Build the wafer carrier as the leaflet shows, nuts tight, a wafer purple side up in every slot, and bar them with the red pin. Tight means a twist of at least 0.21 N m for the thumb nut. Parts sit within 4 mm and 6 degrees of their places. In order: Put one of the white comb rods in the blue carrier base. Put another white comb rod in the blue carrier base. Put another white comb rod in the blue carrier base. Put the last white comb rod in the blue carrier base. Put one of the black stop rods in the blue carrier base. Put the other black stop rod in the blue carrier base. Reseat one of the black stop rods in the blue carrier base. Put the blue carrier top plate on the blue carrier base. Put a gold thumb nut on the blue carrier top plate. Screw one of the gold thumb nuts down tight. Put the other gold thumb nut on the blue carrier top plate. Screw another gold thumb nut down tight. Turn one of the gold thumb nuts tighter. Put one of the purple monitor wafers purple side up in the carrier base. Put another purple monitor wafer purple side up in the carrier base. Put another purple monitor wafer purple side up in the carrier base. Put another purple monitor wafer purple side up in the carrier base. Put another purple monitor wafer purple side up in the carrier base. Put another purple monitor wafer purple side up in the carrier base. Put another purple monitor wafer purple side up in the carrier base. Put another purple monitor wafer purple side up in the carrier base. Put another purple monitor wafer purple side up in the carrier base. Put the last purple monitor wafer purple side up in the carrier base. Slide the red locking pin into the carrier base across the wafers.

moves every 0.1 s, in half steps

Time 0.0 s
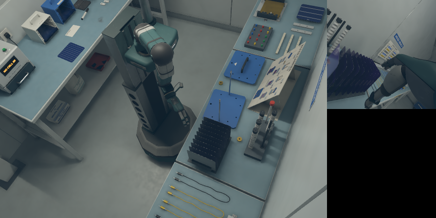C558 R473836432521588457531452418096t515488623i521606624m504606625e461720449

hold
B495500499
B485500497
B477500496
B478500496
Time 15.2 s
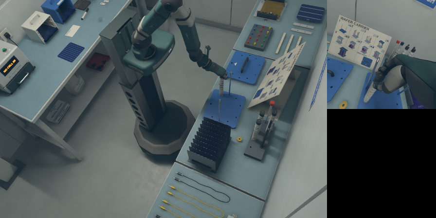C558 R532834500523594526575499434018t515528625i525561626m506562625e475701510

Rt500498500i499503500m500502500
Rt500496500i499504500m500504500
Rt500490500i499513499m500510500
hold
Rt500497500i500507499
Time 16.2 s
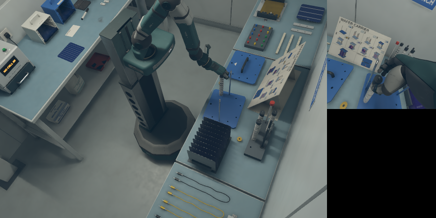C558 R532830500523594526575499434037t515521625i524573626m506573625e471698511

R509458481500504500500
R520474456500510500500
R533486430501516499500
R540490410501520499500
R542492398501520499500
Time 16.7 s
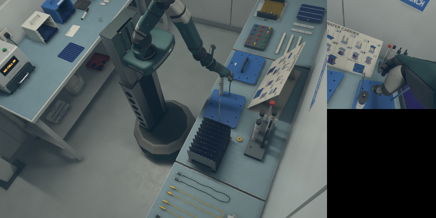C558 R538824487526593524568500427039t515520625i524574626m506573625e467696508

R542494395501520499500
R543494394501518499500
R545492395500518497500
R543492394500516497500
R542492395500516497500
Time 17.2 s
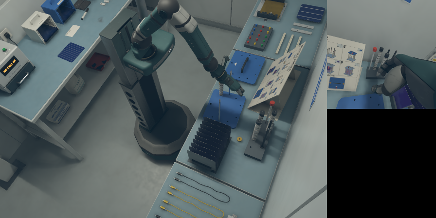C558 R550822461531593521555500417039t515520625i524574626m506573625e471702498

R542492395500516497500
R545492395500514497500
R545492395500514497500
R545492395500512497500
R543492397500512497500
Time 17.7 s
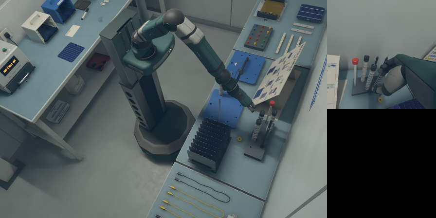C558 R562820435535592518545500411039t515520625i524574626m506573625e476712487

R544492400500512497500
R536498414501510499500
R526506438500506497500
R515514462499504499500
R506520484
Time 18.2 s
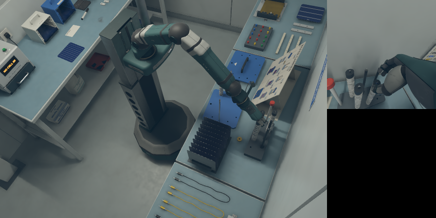C558 R570820416537592516538500408039t515520625i524574626m506573625e480723479

R501518496
hold
hold
hold
R497508500
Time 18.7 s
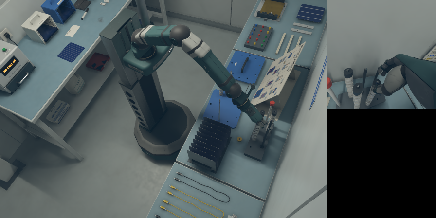C558 R570823415537592515538500408039t515520625i524574626m506573625e481725478

R497518500499502499500
R497528500
R499532499
R500530500500500500500
R500524500
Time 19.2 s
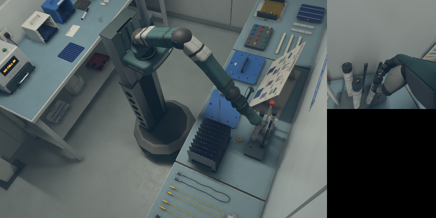C558 R570830415538591515538500407039t515520625i524574626m506573625e483728477

R500512500
hold
hold
Rt500506500i500494500m500496500
hold
Rt500506500i500494500m500496500
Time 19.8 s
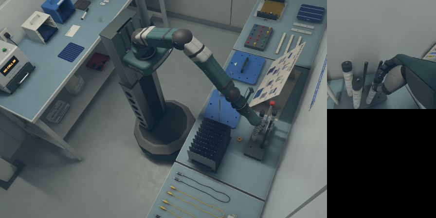C558 R570831415538591515538500407030t515525625i524569626m506570625e483729477

Rt500505500i500494500m500495500
Rt500505500i500494500
Rt500505500i500494500m500495500
Rt500500499i500499499m500495500
Rt500500499i500499499
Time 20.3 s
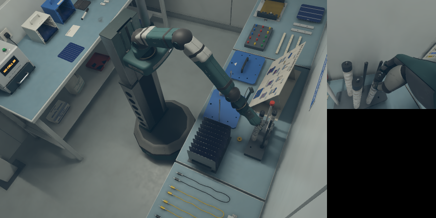C558 R570831415538591515538500407022t515527625i524564626m506563625e483729477

Rt500504499i500497499m501500500
Rt501511498i499494499m500499499
Rt501516496i499493498m500497498
Rt501514497i499493498m500495498
Ri499492498m500495498
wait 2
Rt502513496
Rt502514496
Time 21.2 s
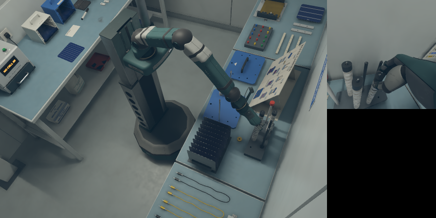C558 R570831415538591515538500407019t515530624i525563626m507564625e483729477

R500494500i498491498m499494498
R500486500t502514496
R499468501i498491497
R497450500t502515496
R486444507t502516496i498490497
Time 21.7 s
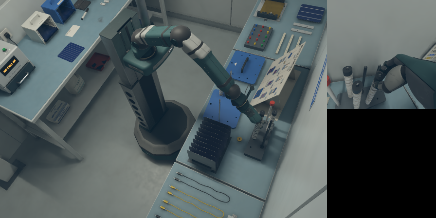C558 R570824415538591515538499407018t515530625i524563626m506563625e481726478

R468462517t502517495m500494498
R451480537
R438492558
R433498579500498500500
R432500592500494500500
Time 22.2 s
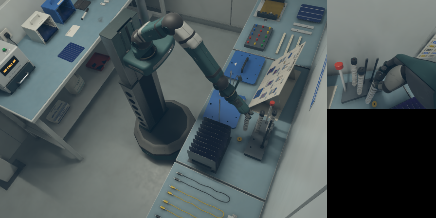C558 R555820429539591515538499408018t515530625i524563626m506563625e474712484

R435500597501494501500
R437500599501492501500
R435502597501492501500
R434500596501492501500
R426500587501494501500
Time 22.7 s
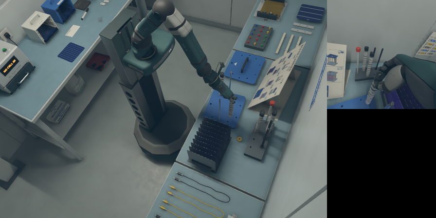C558 R538820453537591517544499410018t515530625i524563626m506563625e466700495

R417500576
R411502552501502501500
R412500521501508501500
R425504497500512500500
R443512486500512500500
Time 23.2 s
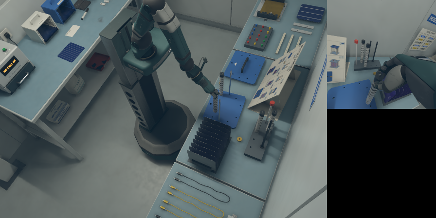C558 R517820461539591515539499408018t515530625i524563626m506563625e456693500

R465526485501508501500
R484542491
R496544496
R500534497500500500500
R499518499
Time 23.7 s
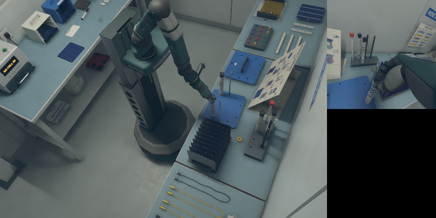C558 R514830460538591515537500407018t515530625i524563626m506563625e461698494

R497508500
hold
hold
hold
hold
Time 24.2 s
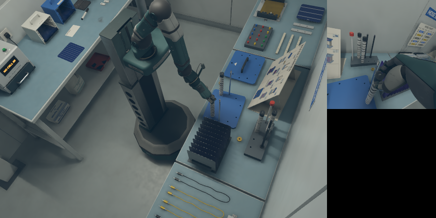C558 R514830460538591514536499407018t515530625i524563626m506563625e462699493

R500498497
hold
R498498496500502500500
R497500497
R499502499
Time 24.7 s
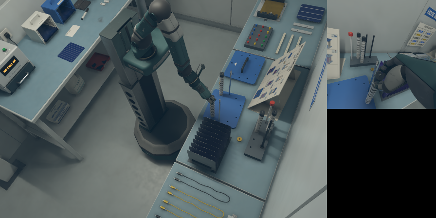C558 R513830459538591514536500407018t515530625i524563626m506563625e462699492

R500504500
R500506500
R500508500
R500510503t503516495i498489496m500494497
R500500500
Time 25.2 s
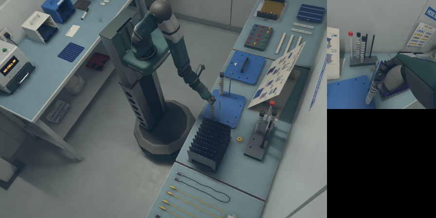C558 R513831459539591514536499407018t516530624i524563626m506562624e463700492

R500498500
R500498500500500500500
hold
hold
hold
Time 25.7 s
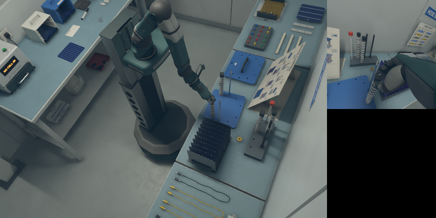C558 R513831459538591514536499407018t516530625i524563626m506562624e463699492

hold
R500496500
R500492500
R499492501
hold
R497498500
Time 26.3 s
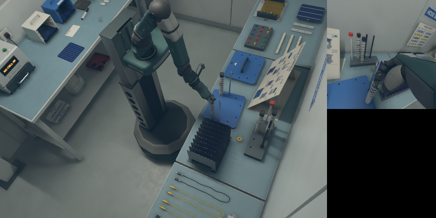C558 R513830459538591514536499407018t516530625i524563626m506562624e462698493

R497500500
R497502500
R499506501t501516495
R499508501
R500508500
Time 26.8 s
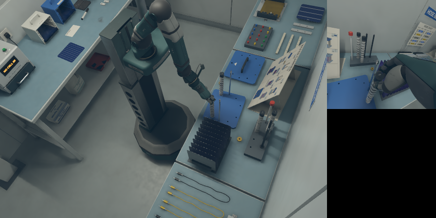C558 R513831459538591514536499407018t515530624i524563626m506562624e463699492

R501508499
R504508501
R503508503
R503510503
R501510501500498500500
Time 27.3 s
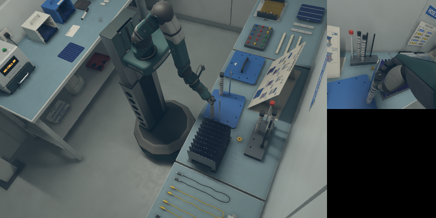C558 R514833460538591514536500407018t515530624i524563626m506562624e465701490

R503508500
hold
R500502500
hold
hold
R500500500m501496499
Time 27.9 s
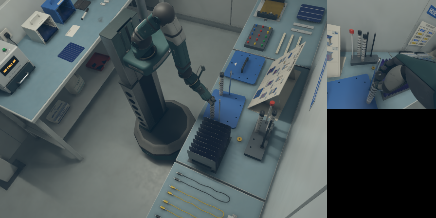C558 R514834460538591514537499407018t515530624i524563626m506562624e466702490

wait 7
Rt501514496i498491497
Rt500506499i499496499m500498500
Rt500499500i500501500m500501500
Rt500497500i500503500m500503500
Rt500496500i500505500m500505500
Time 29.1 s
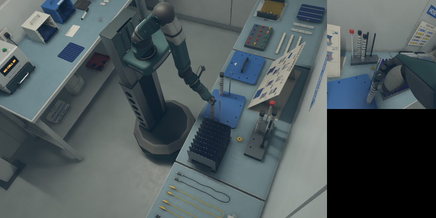C558 R514834460538591514537499407023t515527625i524565626m507565625e466702490

Rt500492499i500509499m500510500
Rt500494500i500507500m500507501
Rm500504500
R500498500t500499500m500501500
R500490500
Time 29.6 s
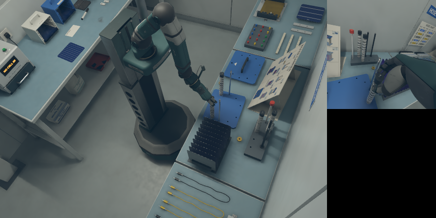C558 R514834460538591514537499407037t515521624i524573626m507573625e466702490

R500478500i499499500
R500458500
R501440499t500499500i500501500m500501500
R511436496499496501500i500501500
R521444492497494503500
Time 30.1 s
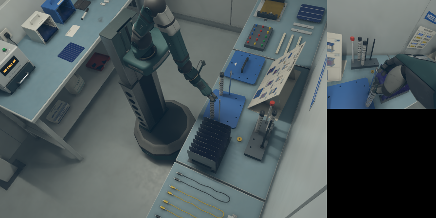C558 R515822459538592514538499408039t515520624i524574626m507574625e457694497

R537454482497492503500
R551462473496492504500
R569472462498490506500
R582482453496490507500
R592492445496488507500
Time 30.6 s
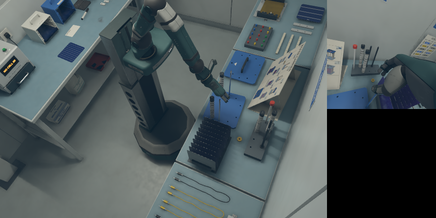C558 R531814450531594515546499411039t515520624i524574626m507574625e458694498

R596500443496488507500
R594506445496488507500
R595508448495488506500
R598510450495488506500
R601512453495488506500
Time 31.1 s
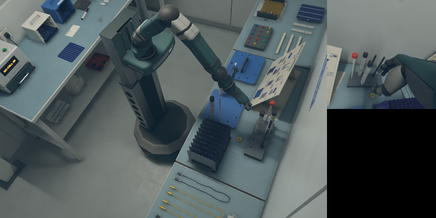C558 R556816436523596515555500417039t515520624i524574626m507574625e471706490

R599512457495486506500
R597510460495486506500
R582512471496488504500
R561516479496490504500
R533520489
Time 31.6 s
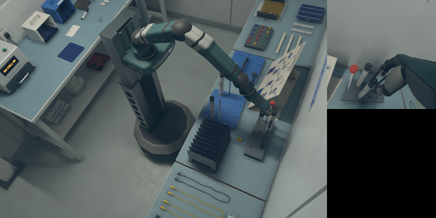C558 R576820428515598514564501423039t515520624i524574626m507574625e484722484

R512522495
R501516499
hold
hold
hold
R500508500499500499500
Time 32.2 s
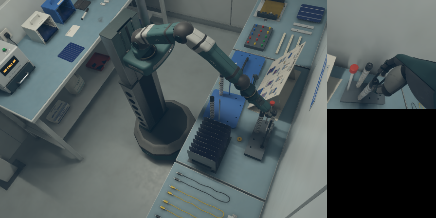C558 R577822428516598514564500423039t515520624i524574626m507574625e485725483

R501518501
R501528501
R500532500
R500530500
R500522500
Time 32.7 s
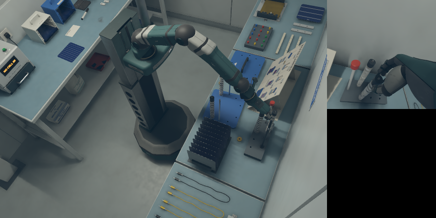C558 R577829428516598513564500423039t515520624i524574626m507574625e487729482

R500514500
hold
hold
Rt500505500i500494500m500495500
hold
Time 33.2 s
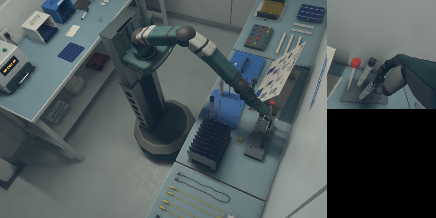C558 R577830428516598513564500423034t515522624i524571626m507571625e487730482

Rt500505500i500494500m500495500
Rt500504500i500494500m500495500
Rt500504500i500494500m500495500
Rt500504500i500494500m500495500
Rt500501500i500494500m500495500
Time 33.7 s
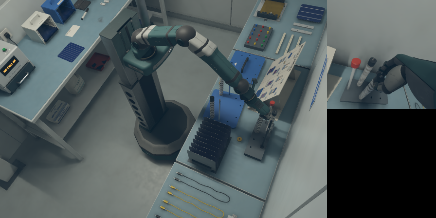C558 R577830428516598513564500423022t515527625i524563626m507564625e487730482

Rt500499500i500499499m500495500
Rt500504499i500497499m500499500
Rt501512497i499495498m500498498
Rt502517496i499493498m499496498
Rt501513497i499494498m499496498
Ri499493498
